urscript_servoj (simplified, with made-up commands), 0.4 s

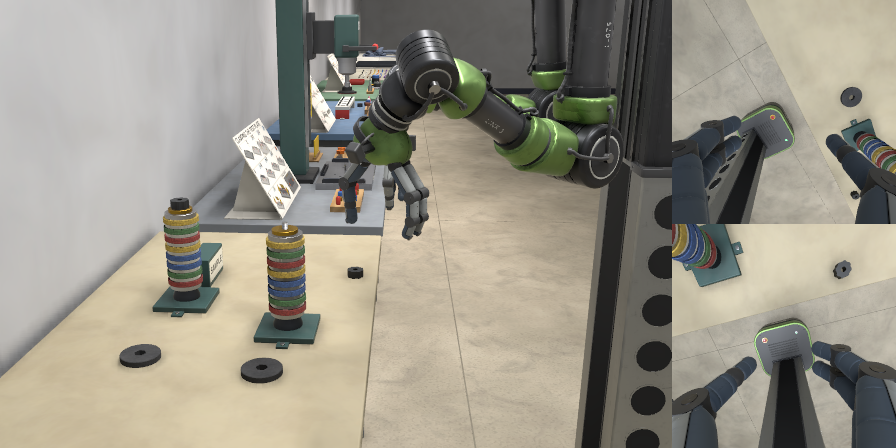R joints -11 -15 121 38 -90 116, 368 -95 247, -1 1 -100, -16 -99 -1, 58, tips 0 -38 145, 12 37 147, -12 38 147. L joints 36 -8 130 38 -102 126, 381 356 332, 0 -1 -100, 84 -55 0, 90, tips 0 54 145, 12 -53 146, -12 -53 147. Torso joints 842. Base. Camera 355 1358 631, 9 -95 -29, -100 -9 -1
right: servoj([-0.1886, -0.2540, 2.1065, 0.6597, -1.5707, 2.0246])
right: rq_move(137)
right: set_thumb([0.000, -0.038, 0.145])
right: set_index([0.012, 0.037, 0.147])
right: set_middle([-0.012, 0.038, 0.147])
left: servoj([0.6294, -0.1364, 2.2624, 0.6677, -1.7829, 2.1971])
left: rq_move(73)
left: set_thumb([0.000, 0.054, 0.145])
left: set_index([0.012, -0.053, 0.146])
left: set_middle([-0.012, -0.053, 0.147])
set_torso([0.842])
set_base([0.000, 0.000, 0.0000])

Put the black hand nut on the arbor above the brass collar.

right: servoj([0.0663, -0.1780, 1.8560, 0.6945, -1.5878, 1.7292])
right: rq_move(138)
right: set_middle([-0.012, 0.037, 0.147])
left: rq_move(74)
